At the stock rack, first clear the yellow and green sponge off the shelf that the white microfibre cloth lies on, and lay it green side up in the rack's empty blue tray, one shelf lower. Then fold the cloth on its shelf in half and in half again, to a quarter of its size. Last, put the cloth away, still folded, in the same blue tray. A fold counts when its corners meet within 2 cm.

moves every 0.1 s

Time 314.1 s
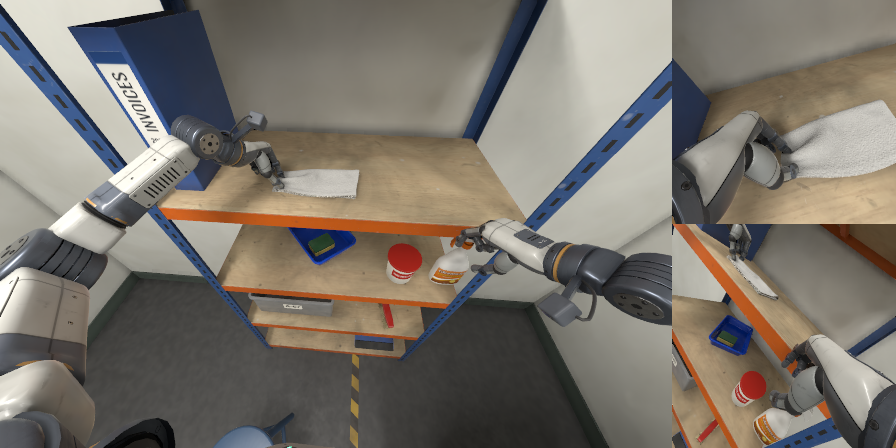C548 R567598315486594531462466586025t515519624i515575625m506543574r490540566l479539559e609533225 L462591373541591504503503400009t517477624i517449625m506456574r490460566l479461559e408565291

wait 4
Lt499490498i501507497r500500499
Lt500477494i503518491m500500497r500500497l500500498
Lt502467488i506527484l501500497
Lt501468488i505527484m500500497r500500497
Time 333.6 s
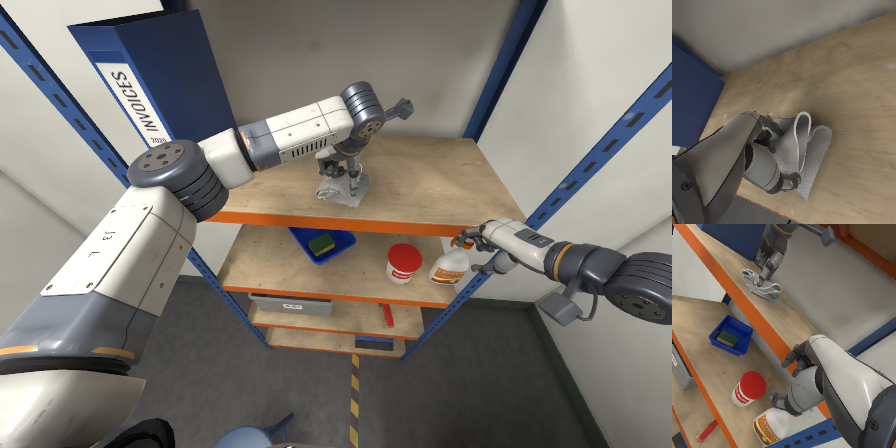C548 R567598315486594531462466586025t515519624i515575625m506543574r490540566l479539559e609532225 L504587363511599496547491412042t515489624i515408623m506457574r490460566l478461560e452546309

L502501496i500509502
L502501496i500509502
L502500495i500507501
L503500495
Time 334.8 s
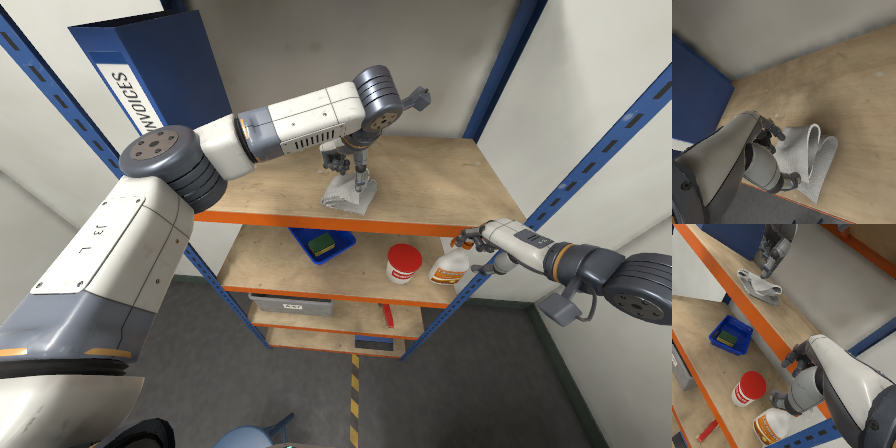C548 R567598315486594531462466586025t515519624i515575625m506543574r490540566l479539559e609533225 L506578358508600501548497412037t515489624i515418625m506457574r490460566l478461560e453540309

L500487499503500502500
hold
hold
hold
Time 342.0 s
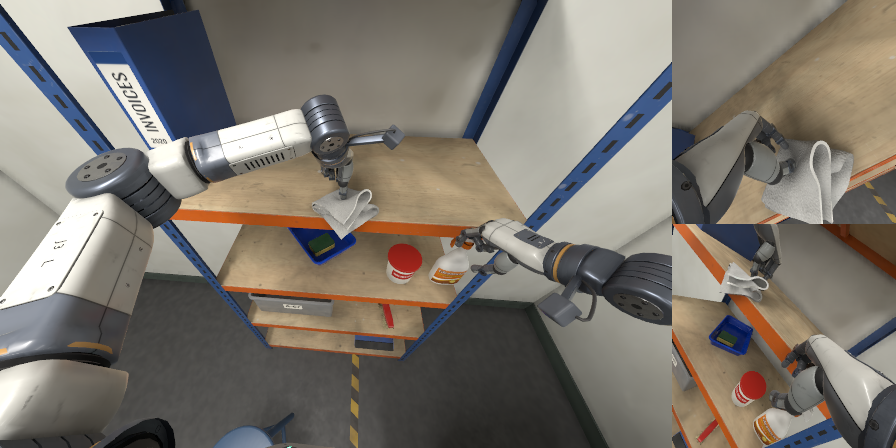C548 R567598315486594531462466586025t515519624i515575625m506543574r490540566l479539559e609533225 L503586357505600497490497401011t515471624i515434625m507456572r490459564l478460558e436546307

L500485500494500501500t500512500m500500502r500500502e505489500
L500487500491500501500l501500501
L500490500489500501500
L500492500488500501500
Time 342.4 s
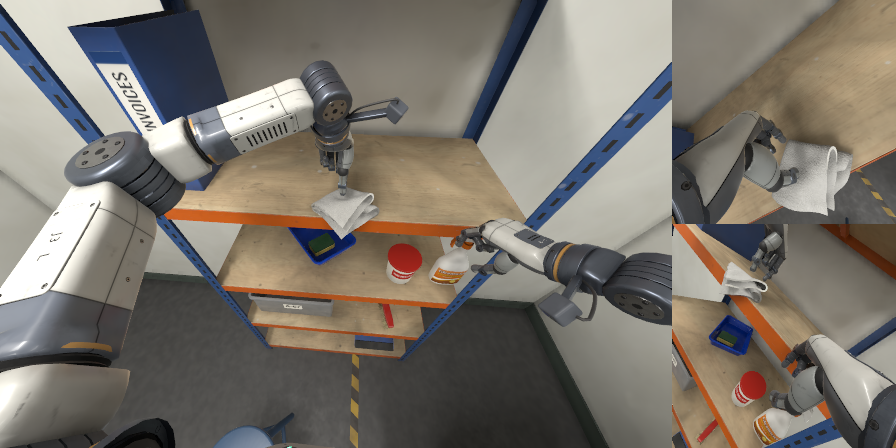C548 R567598315486594531462466586025t515519624i515575625m506543574r490540566l479539559e609533225 L503581356504599484490485402028t515483624i515424626m507456574r490459566l479461559e439542308

L500492499487500501500
L500491498487500501500
L500492498487500502500
L500494499490500502500
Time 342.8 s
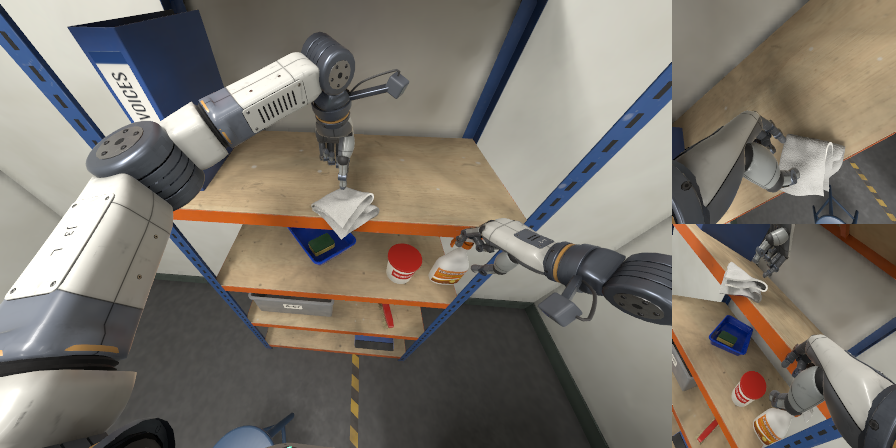C548 R567598315486594531462466586025t515519624i515575625m506543574r490540566l479539559e609533225 L503577355502594465491466407028t515483624i515424626m507456574r490459566l479461559e447540309

L500496500493500501500
L500498500
hold
hold
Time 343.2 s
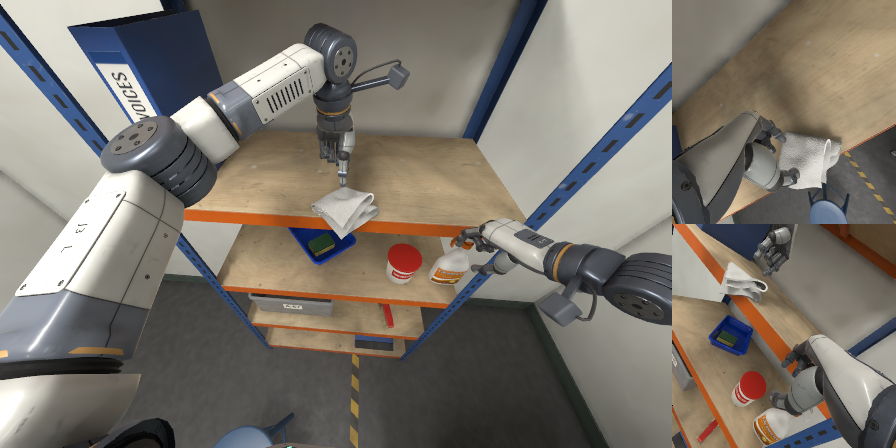C548 R567598315486594531462466586025t515519624i515575625m506543574r490540566l479539559e609533225 L503576354501591459491459409028t515483624i515424626m507456574r490459566l479461559e450539309

hold
L501509498
L502518495
L502520495
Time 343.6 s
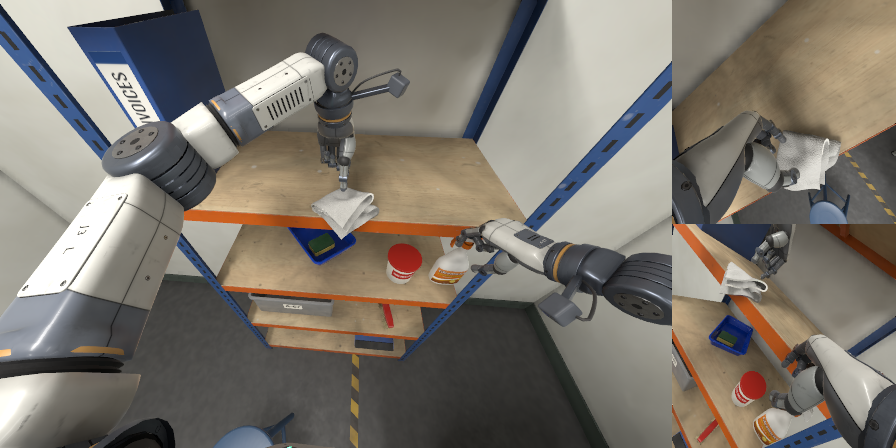C548 R567598315486594531462466586025t515519624i515575625m506543574r490540566l479539559e609533225 L503580353501591460491460409028t515483624i515424626m507456574r490459566l479461559e449541309

L502517496
L501515498
L500512499
L500507500
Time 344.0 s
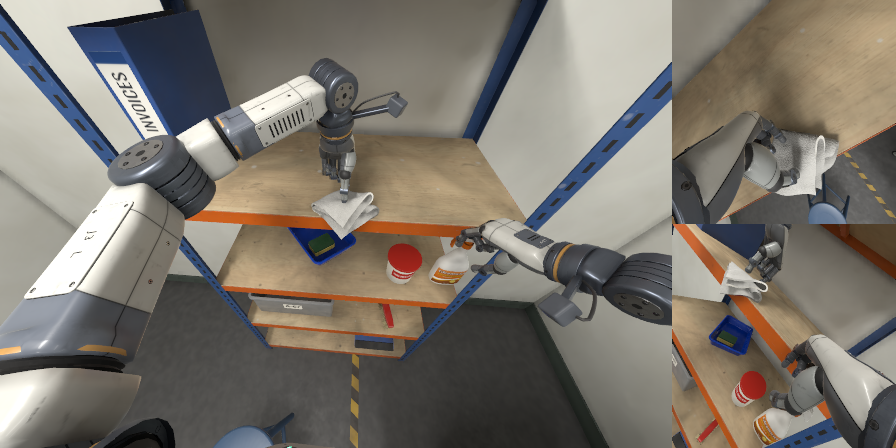C548 R567598315486594531462466586025t515519624i515575625m506543574r490540566l479539559e609533225 L504585352501591460491460409028t515483624i515424626m507456574r490459566l479461559e447544309

hold
hold
L499502494
L499502488i500499499
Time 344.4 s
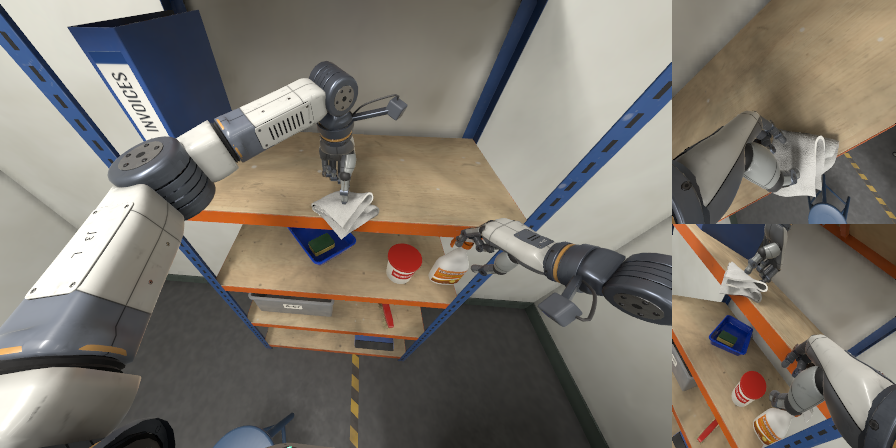C548 R567598315486594531462466586025t515519624i515575625m506543574r490540566l479539559e609533225 L503586352501592460491460409028t515483624i515424626m507456574r490459566l479461559e447545309

L498502486
L498502486
L498501485e489499498
L498501485i500498501e490497498
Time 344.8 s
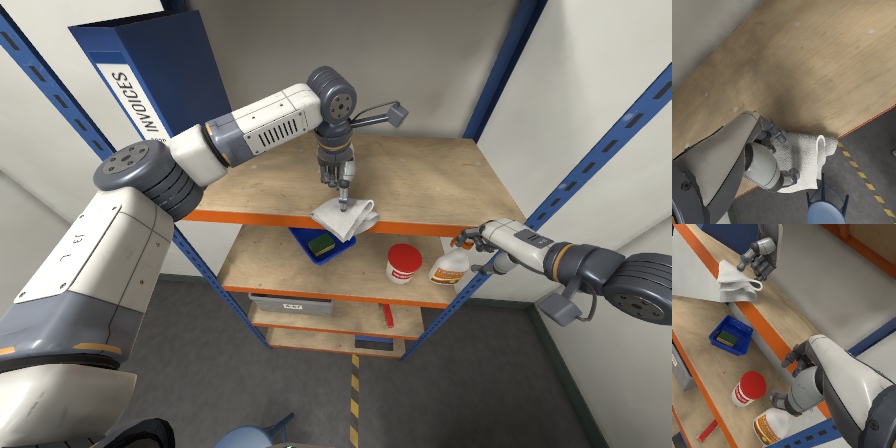C548 R567598315486594531462466586025t515519624i515575625m506543574r490540566l479539559e609533225 L503587346501592460491461409028t515483624i515425624m507456574r490459566l479461559e442545309

L499501486
L499501486
L499502486
L498502487
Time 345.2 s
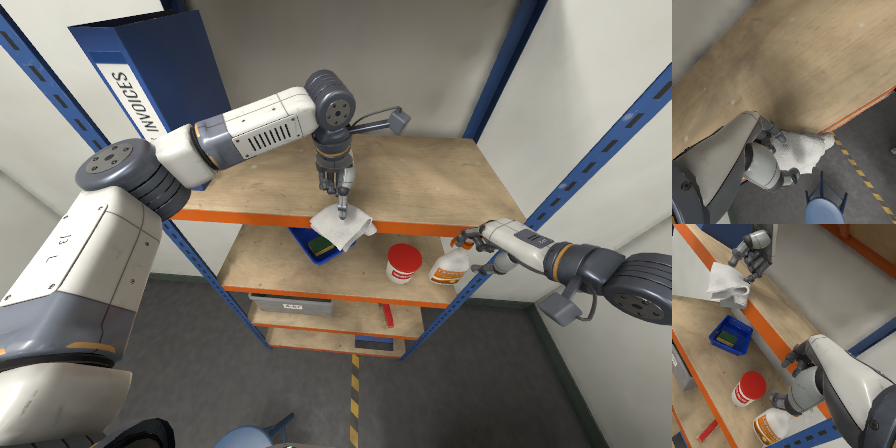C548 R567598315486594531462466586025t515519624i515575625m506543574r490540566l479539559e609533225 L502586340501592461491461408028t515483624i515424625m507456574r490459566l479461559e439545308

hold
L500502496
hold
L500502499
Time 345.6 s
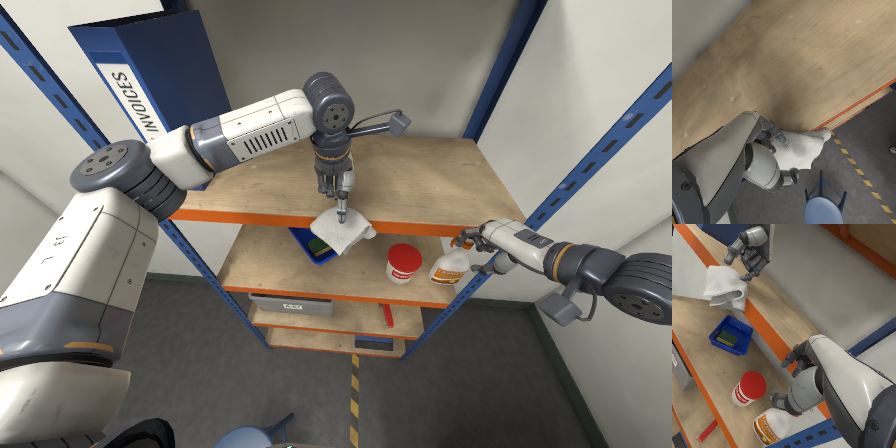C548 R567598315486594531462466586025t515519624i515575625m506543574r490540566l479539559e609533225 L502586338501592460491461408028t515483624i515424625m507456574r490459566l479461559e438545308

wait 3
Li499498501
hold
hold
R499501500501500500500
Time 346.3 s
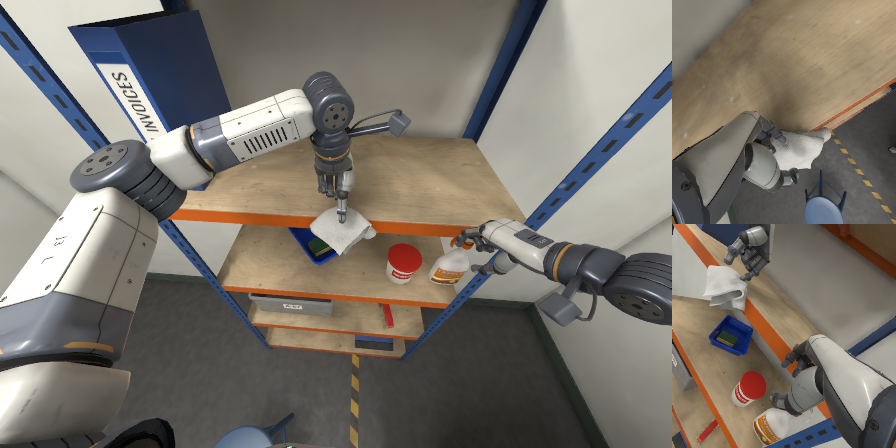C548 R567598315486594531462466586025t515519624i515575625m506543574r490540566l479539559e609533225 L502586339501592460491461409028t515483624i515424626m507456574r490459566l479461559e438545308

R493507502502498501500 Li500498500
R486514504503496503500
R479523506504494504500
R473529508506492505500
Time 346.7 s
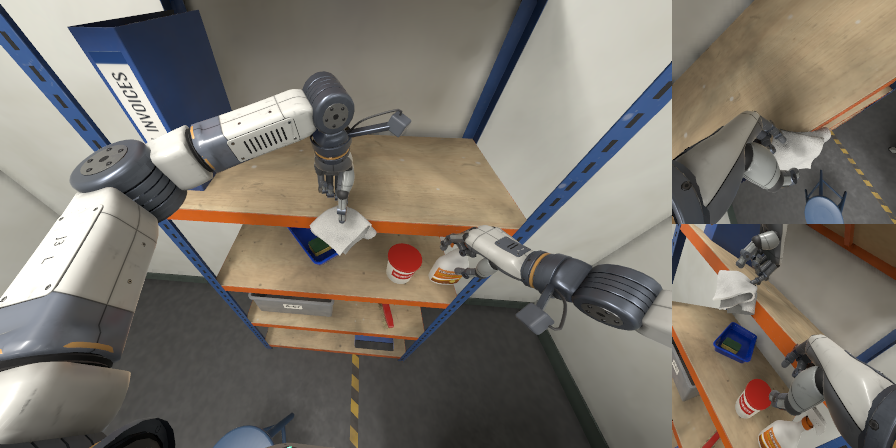C548 R561603317481592534458461582025t515519624i515575625m506543574r490540566l479539559e611543227 L502586339501592460491461409028t515483624i515424626m507456574r490459566l479461559e438545308

R469531509507491506500 Li500498500
R470530508507492505500
R470531507507492505500
R470532508507492506500 Li500497500
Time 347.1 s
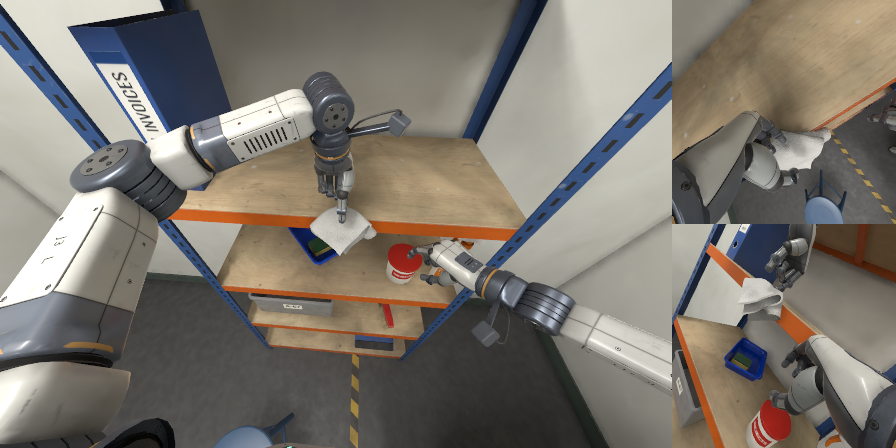C548 R546618321467585541452448570025t515519624i515575625m506543574r490540566l479539559e611564234 L502586339501592460491461409028t515483624i515424626m507456574r490459566l479461559e438545308

R468532509508491506500
R468532509507491506500
R468533509507491506500 Li500498500
R469533509507491506500
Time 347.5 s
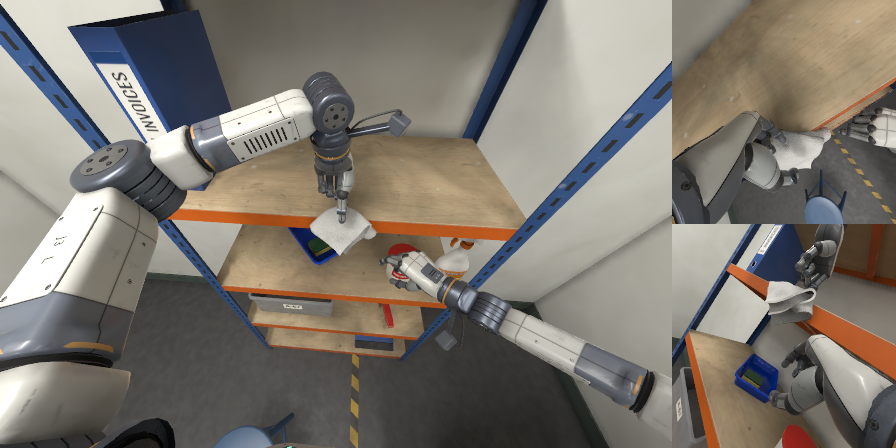C548 R531632325454577544448436557025t515519624i515575625m506543574r490540566l479539559e604580242 L502586338501592460491461409028t515483624i515424625m507456574r490459566l479461559e438545308

R469533509507491506500
R468532509507491505500e473527527
R470530508507492505500e472521528
R474527508506493505500e472518526
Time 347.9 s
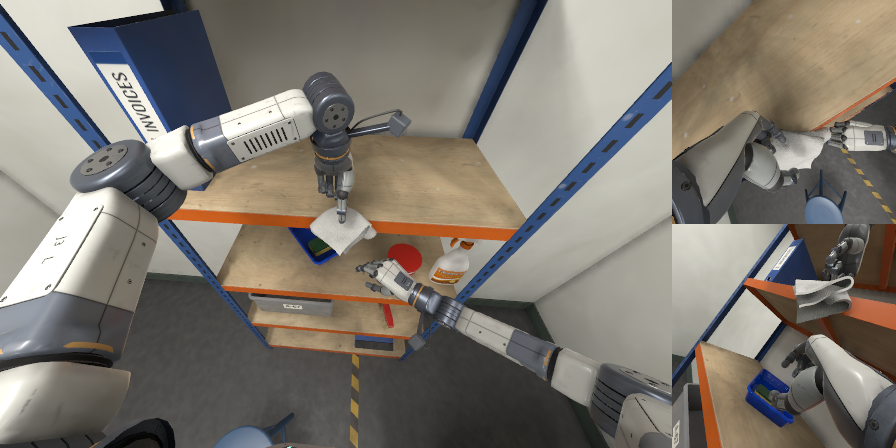C548 R518646328442567545448426543025t515519624i515575625m506543574r490540566l479539559e593592254 L502586338501592460491460409028t515483624i515424625m507456574r490459566l479461559e438545308

R481521506504495503500e476514520
R488514504503497502500e483508513
R494507502e491504507
R498502501500499500500e497501502
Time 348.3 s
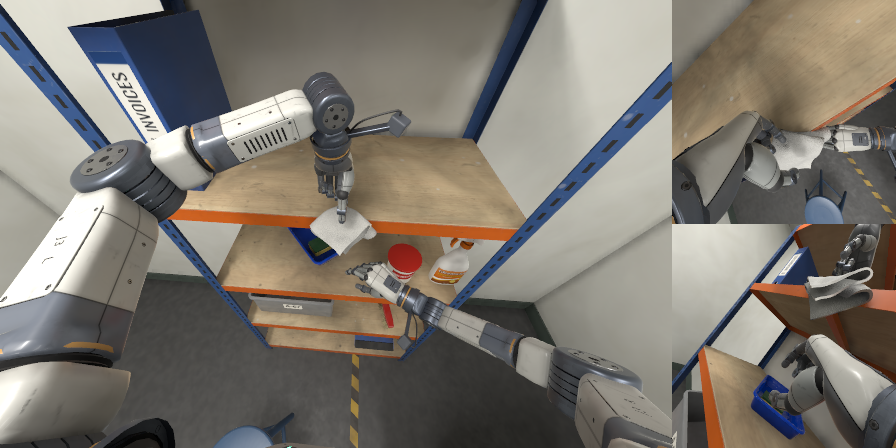C548 R513651330438564545448423538025t515519624i515575625m506543574r490540566l479539559e585596260 L502586338501592460491460409028t515483624i515424625m507456574r490459566l479461559e438545308

hold
Li499497500
Rt500496500i500504500
R502496498498501504500t500484500i500516500
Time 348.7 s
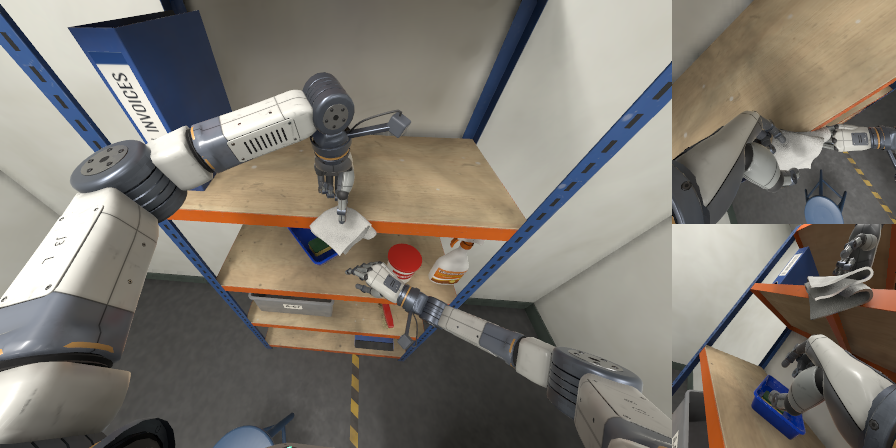C548 R513651330437564544448423538028t515517624i515577625m506544574r490540566l479539559e585596261 L502586338501592460491460409028t515483624i515424625m507456574r490459566l479461559e438545308

R505492495496501510500t500478500i500521500 L500502499499500500500
R507489493494501514500i500517500
R508488493493501515500 Li500498501
R507486492493501516500 Li500498501
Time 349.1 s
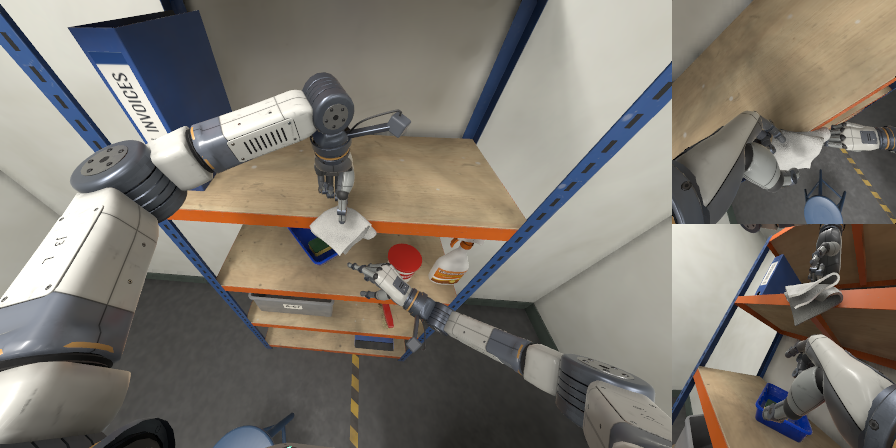C548 R516645327426554541465418546059t515497624i515598626m506544574r490540566l479539559e586596258 L502586338502592460491460409028t515483624i515423625m507456574r490459566l479461559e438545308

R507486492493501517500
R507486492493502517500
R507487492493502517500 L500502500
R507487492493501517500 Li500498500
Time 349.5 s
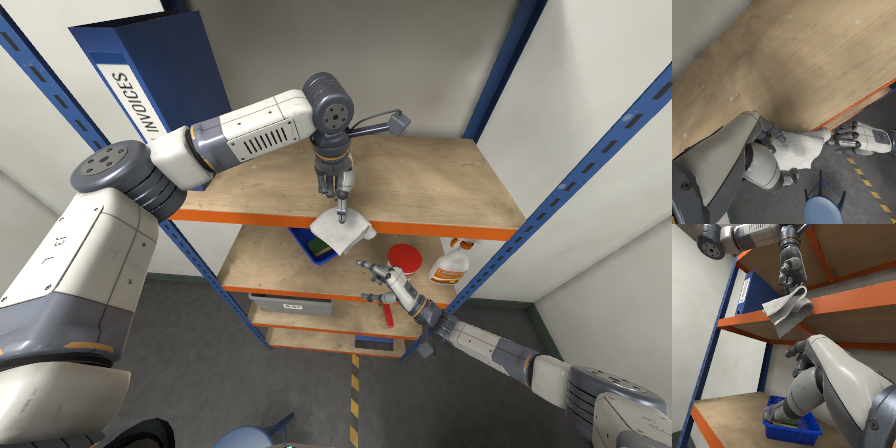C548 R518638323415537538488417555059t515496624i515598626m506544574r490540566l479539559e588597255 L502586339502592460491460409028t515483624i515424626m507456574r490459566l479461559e438545308

R506487492493501517500
R506487492493501516500
R506487491493501516500
R507487492493501516500
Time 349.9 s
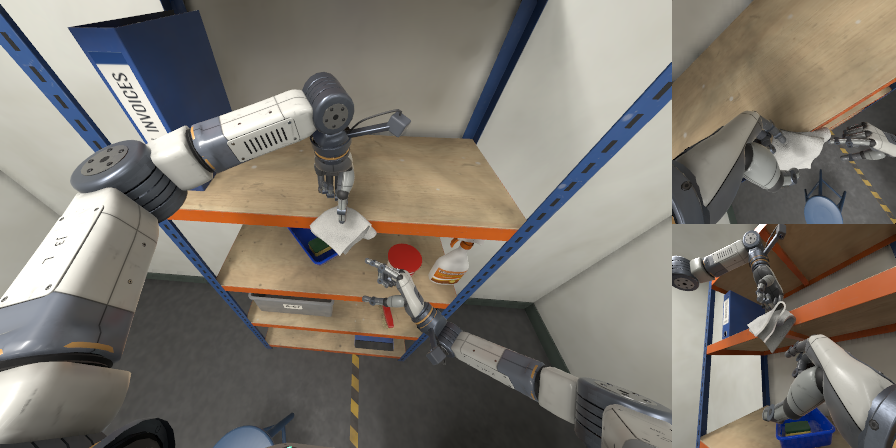C548 R521632319409520537509423563059t515496624i515598626m506544574r490540566l479539559e589597251 L502586339502592460491460409028t515483624i515424625m507456574r490459566l479461559e438545308

R506487491493501517500
R506487491493502517500
R506486492493502517500
R506487492493501516500
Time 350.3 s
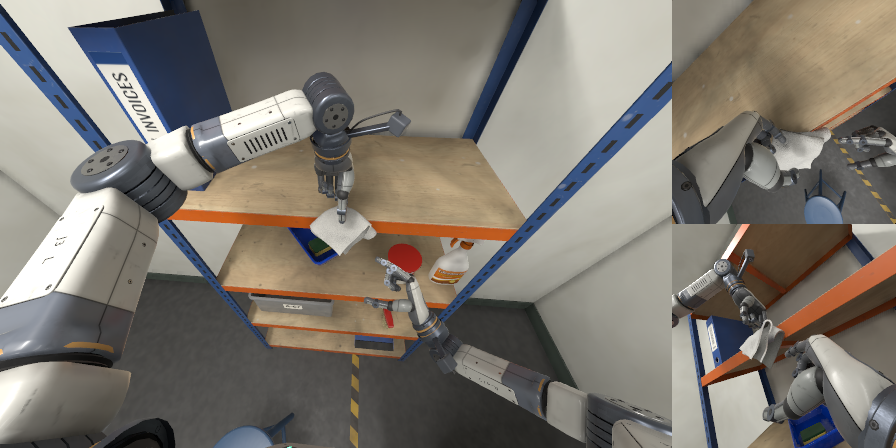C548 R523625315408500538529435570059t515496624i515598626m506544574r490540566l479539559e590598247 L502586339502592460491460409028t515483624i515424625m507456574r490459566l479461559e438545308

R505488492493501516500
R503487493493501517500
R501487495493501517500 Li501497500
R500488498493501517500
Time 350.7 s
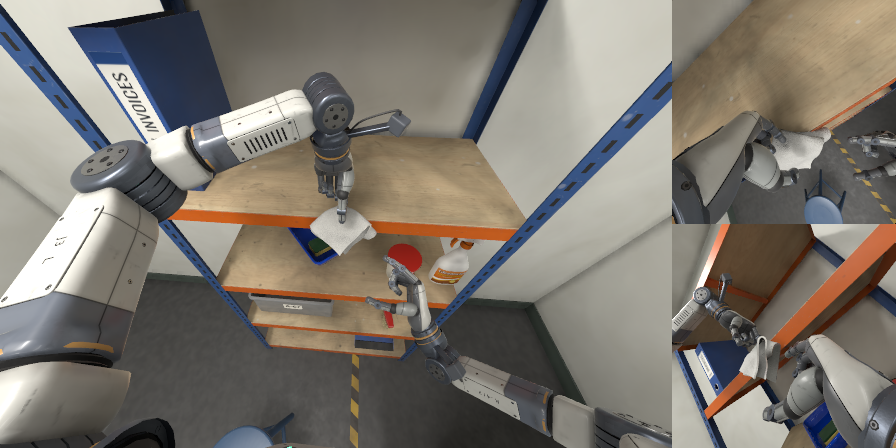C548 R525619313411481541545452575059t515496624i515598626m506544574r490540566l479539559e590599243 L502586339502592460491460409028t515483624i515424625m507456574r490459566l479461559e438545308

R498489500493501516500
R496490501493501516500
R494490503493501517500e493506501 Li500497501
R492490505493502517500
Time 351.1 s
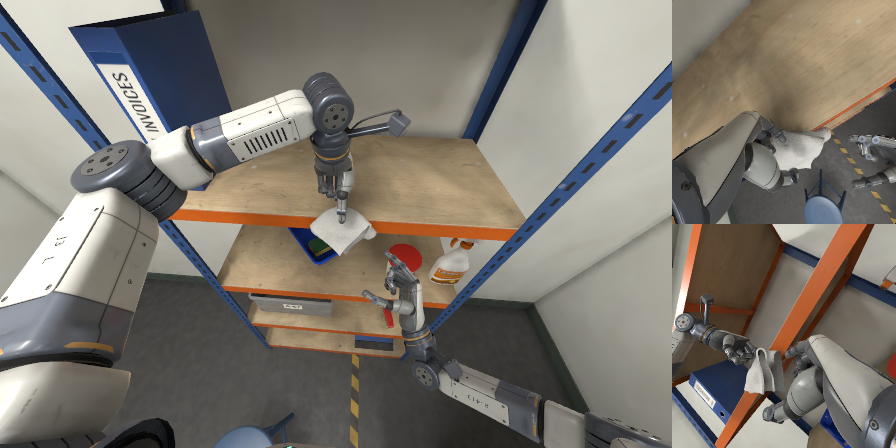C548 R523613314419464545556472578059t515496624i515598626m506544574r490540566l479539559e588601242 L502586339501592460491460409028t515483624i516423625m507456574r490459566l479461559e438545308

R491490507493501516500
R490490508493501516500
R490490508493501516500 Li499497500
R491491507493501515500
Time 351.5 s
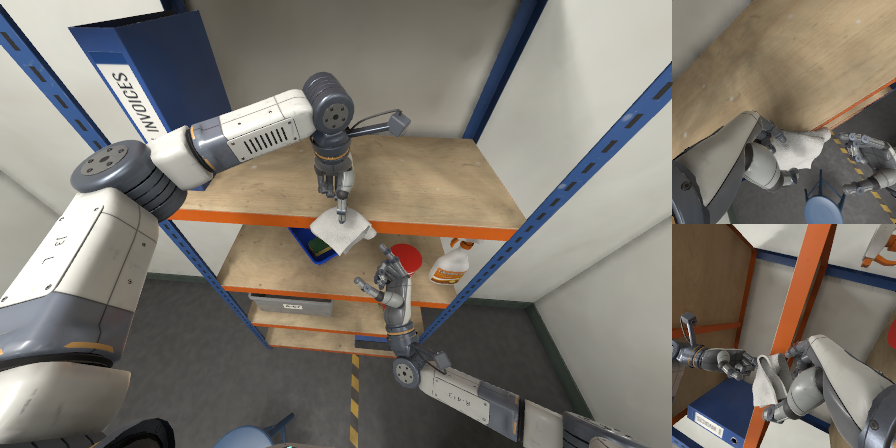C548 R519609317430450551561495579059t515496624i515598626m506544574r490540566l479539559e583605242 L502586339502592460491460409028t515483624i515424626m507456574r490459566l479461559e438545308

R493493505495501512500
R496496503497501507500
hold
hold
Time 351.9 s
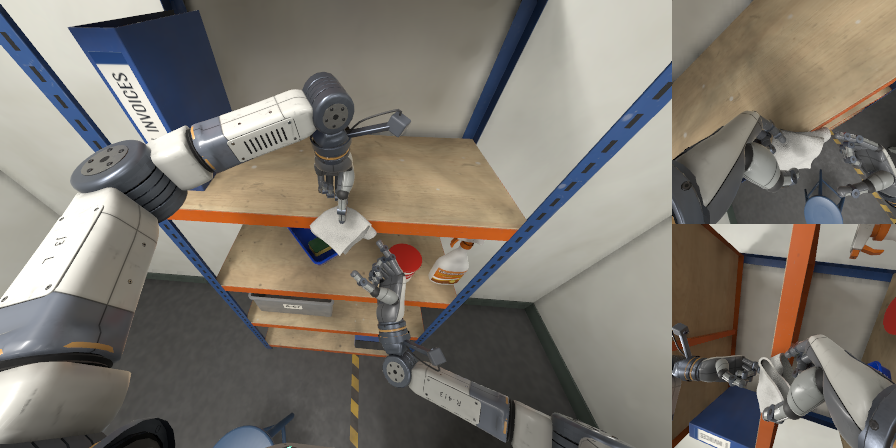C548 R518607319435446554562503578059t515496624i515598626m506544574r490540566l479539559e580606242 L502586339502592460491460409028t515483624i515424625m507456574r490459566l479461559e438545308

hold
R497499502
R494498505
R493497506
R493497505 Li500498500
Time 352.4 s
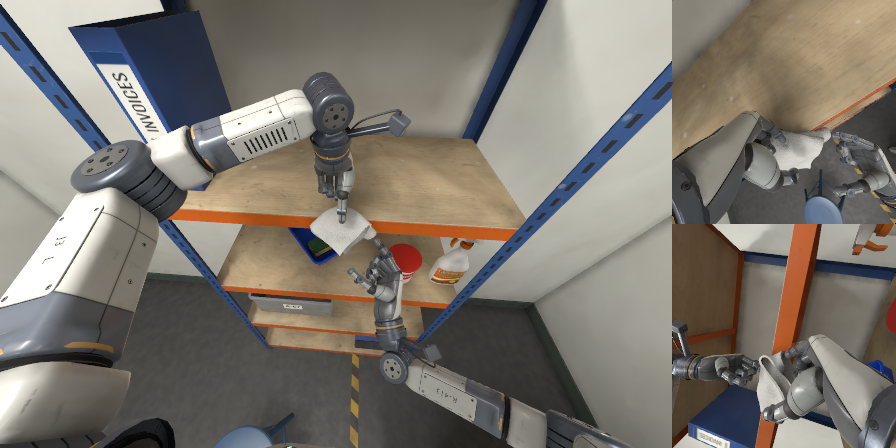C548 R516606320435446554562503578059t515496624i515598626m506544574r490540566l479539559e579607243 L502586339502592460491460409028t515483624i515424625m507456574r490459566l479461559e438545308

R493496504
R494495503
R494494502
R494494502
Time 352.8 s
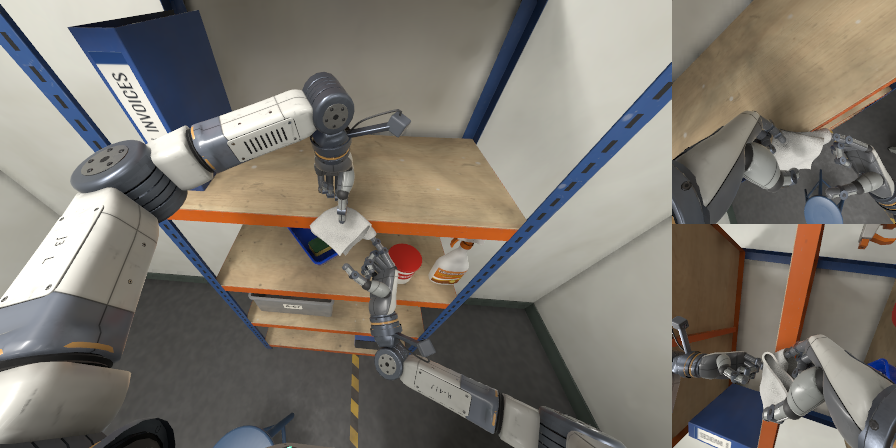C548 R514604322435446554562503578059t515496624i515598626m506544574r490540566l479539559e577608244 L502586339502592460491460409028t515483624i515424625m507456574r490459566l479461559e438545308

R495494502
R495494501
R495494501
R496495501
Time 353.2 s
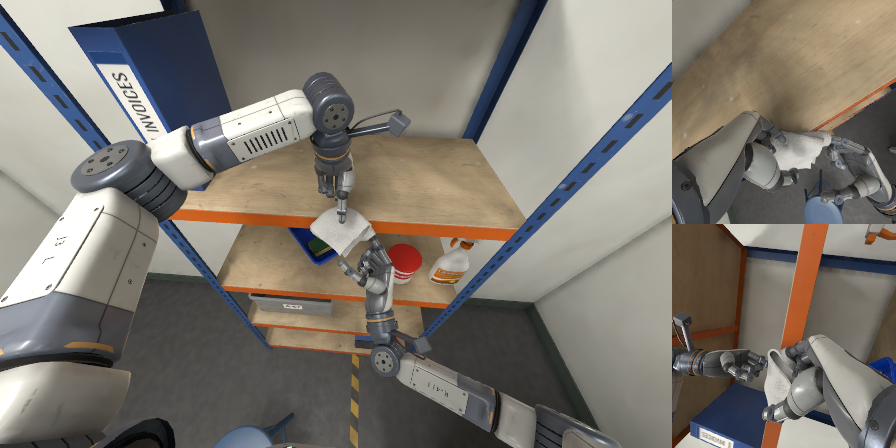C548 R511602322435446554562503578059t515496624i515598626m506544574r490540566l479539559e576608245 L502586339502592460491460409028t515483624i515424625m507456574r490459566l479461559e438545308

R497497501 Li500497501
hold
R500500500
Li500497500
hold
R498499497
